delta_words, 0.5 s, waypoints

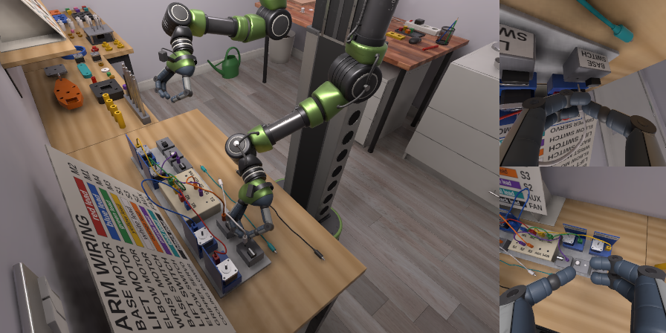R -238 471 769, -38 80 -47, -82 -6 56, 18, tips 0 -18 129, 12 17 131, -12 17 131. L 3 629 390, -21 59 -78, 89 -23 -41, 0, tips 0 8 128, 12 1 129, -12 -11 132. Base. Camera 1502, 1 70 72, 100 -2 0

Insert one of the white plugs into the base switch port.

R right 0 open 1t500500500i500500500m500500500 L left 1 down 8 near 1 open 1t500494497i500502499m500510494 B500501500
